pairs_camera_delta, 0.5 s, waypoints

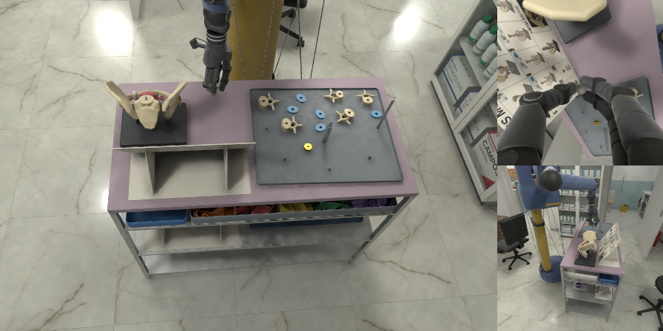R -108 -258 1347, -8 65 76, 40 -68 62, 5, tips 0 -16 177, 15 7 177, -15 16 179. Base. Camera 2159, 6 -50 -86

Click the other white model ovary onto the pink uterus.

position x=-116 y=-41 z=-40 rotation rx=-1.4 ry=-6.1 rz=-5.6 grip=-5 thumb thumb_x=+0 thumb_y=+4 thumb_z=-2 index index_x=+0 index_y=+0 index_z=+1 middle middle_x=+0 middle_y=-8 middle_z=-3 | base forward=+0 left=+0 turn_left=+0.0
